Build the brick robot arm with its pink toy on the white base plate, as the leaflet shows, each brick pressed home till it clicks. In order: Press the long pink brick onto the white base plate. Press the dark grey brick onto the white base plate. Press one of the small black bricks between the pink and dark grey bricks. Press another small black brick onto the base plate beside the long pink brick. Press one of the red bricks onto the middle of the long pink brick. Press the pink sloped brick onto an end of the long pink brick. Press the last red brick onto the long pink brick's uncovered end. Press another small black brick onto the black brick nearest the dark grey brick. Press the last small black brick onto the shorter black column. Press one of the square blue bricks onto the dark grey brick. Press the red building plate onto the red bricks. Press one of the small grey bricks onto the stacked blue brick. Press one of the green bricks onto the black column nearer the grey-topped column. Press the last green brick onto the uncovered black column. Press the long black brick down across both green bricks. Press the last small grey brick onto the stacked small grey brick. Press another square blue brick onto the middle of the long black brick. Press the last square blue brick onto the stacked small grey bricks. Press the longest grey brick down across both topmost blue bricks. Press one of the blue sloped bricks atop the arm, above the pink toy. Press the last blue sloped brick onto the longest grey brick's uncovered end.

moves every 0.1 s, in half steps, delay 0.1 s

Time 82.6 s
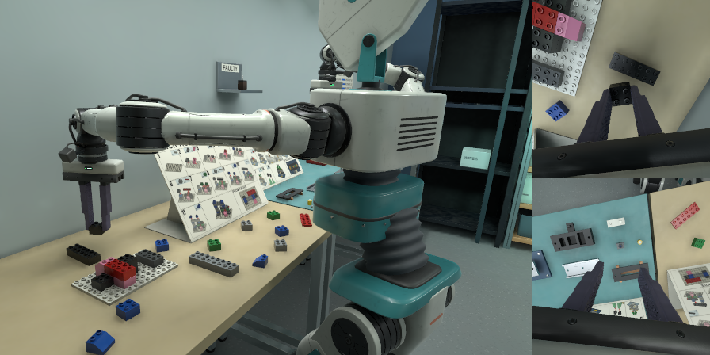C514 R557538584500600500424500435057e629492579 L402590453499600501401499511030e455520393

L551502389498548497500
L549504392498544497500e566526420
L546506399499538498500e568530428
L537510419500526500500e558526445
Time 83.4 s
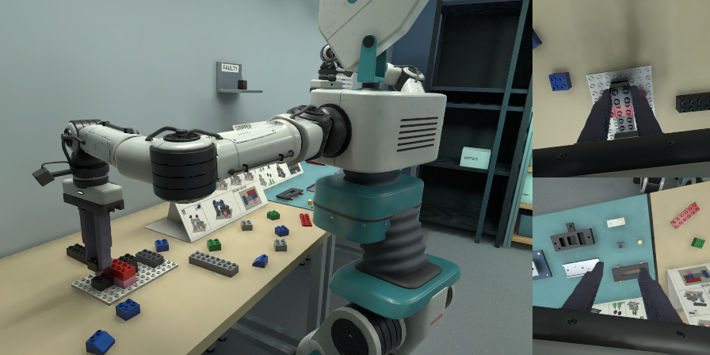C514 R557538584500600500424500435057e629492579 L418594418500600500414500551030e475528369

L500508500
hold
hold
L499504506500498500500
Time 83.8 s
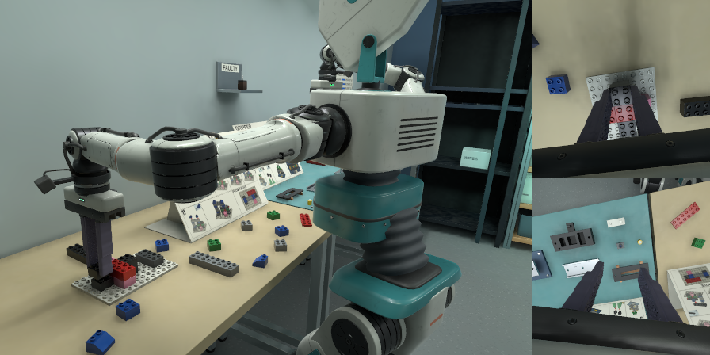C514 R557538584500600500424500435057e629492579 L418597418500600500414500551030e475527369

L501508509502496499500
L501508509
L502506503
L504506500
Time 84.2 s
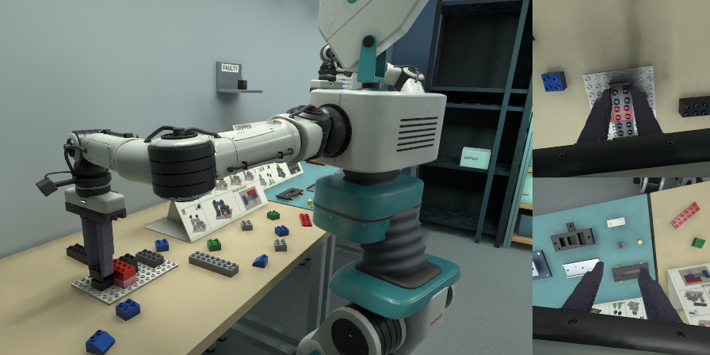C514 R557538584500600500424500435057e629492579 L418598420500600500413500550030e475527370

L506504499
L500502500
L495504503
L497510502
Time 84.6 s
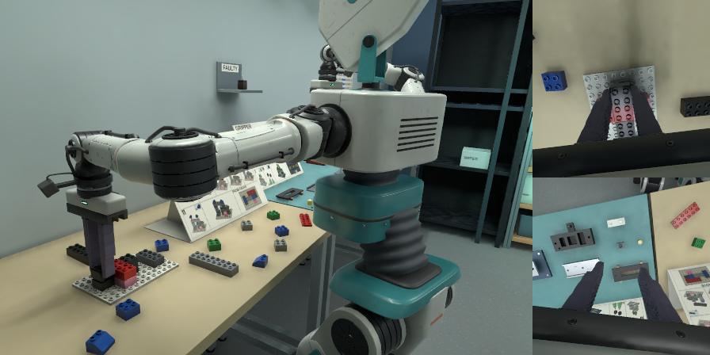C514 R557538584500600500424500435057e629492579 L419599420500600500413500550030e475527370

L500518500
L502524499
L502530499
hold
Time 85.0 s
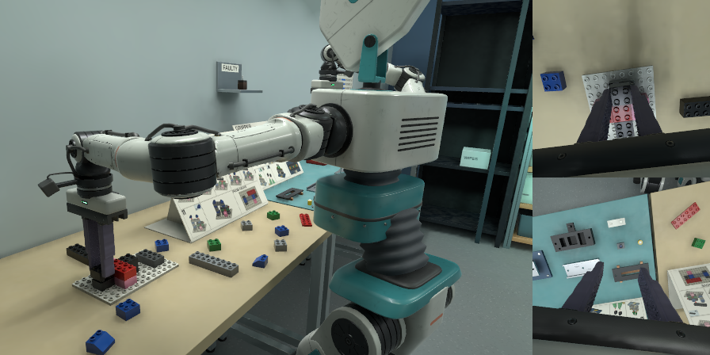C514 R558538584500600500424500435057e629492579 L418599420500600500413500550030e474527370

L501530497
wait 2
L502516499501500502500
L502504499
L502500499
